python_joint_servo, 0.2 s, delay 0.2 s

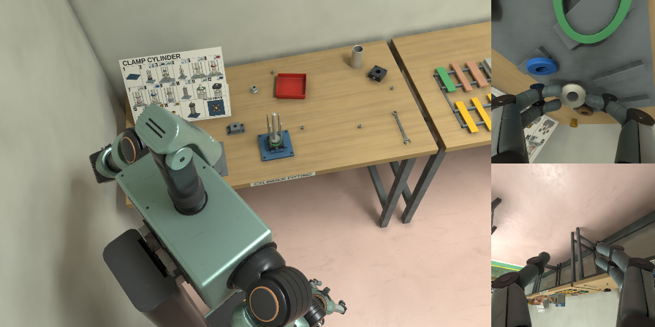R joints -46 -1 122 9 -46 -108, 283 -207 946, 52 12 -85, -23 97 0, 70, tips 0 -44 145, 12 43 147, -12 43 147. L joints -28 39 89 9 -67 36, 239 575 883, -4 47 -88, -93 -35 -14, 30, tips 0 25 130, 12 -22 131, -12 -23 131. Torso joints 943. Base. Camera -69 -425 2317, 28 47 -84, 77 -63 -9
right.servo_j([-0.795, -0.011, 2.134, 0.161, -0.801, -1.892])
right.gripper.move(0.070)
right.move_thumb(0.000, -0.044, 0.145)
right.move_index(0.012, 0.043, 0.147)
right.move_middle(-0.012, 0.043, 0.147)
left.servo_j([-0.482, 0.689, 1.556, 0.154, -1.177, 0.623])
left.gripper.move(0.030)
left.move_thumb(0.000, 0.025, 0.130)
left.move_index(0.012, -0.022, 0.131)
left.move_middle(-0.012, -0.023, 0.131)
torso.move(0.943)
base.move(0.000, 0.000, 0.000)

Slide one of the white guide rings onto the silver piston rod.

right.move_thumb(0.000, -0.043, 0.145)
left.servo_j([-0.450, 0.760, 1.672, 0.285, -1.314, 0.696])
left.gripper.move(0.026)
left.move_thumb(0.000, 0.022, 0.128)
left.move_index(0.012, -0.020, 0.131)
left.move_middle(-0.012, -0.021, 0.130)
